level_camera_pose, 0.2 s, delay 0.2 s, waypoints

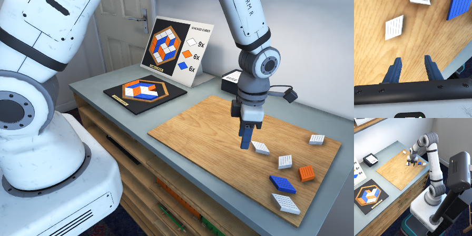R 179 391 492, -1 100 1, -14 0 -99, 45. Base. Camera 466, -1 54 84, 100 2 0
R545598373499600501486500401045 B500500500

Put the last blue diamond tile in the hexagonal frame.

R558598354500600499478500402045
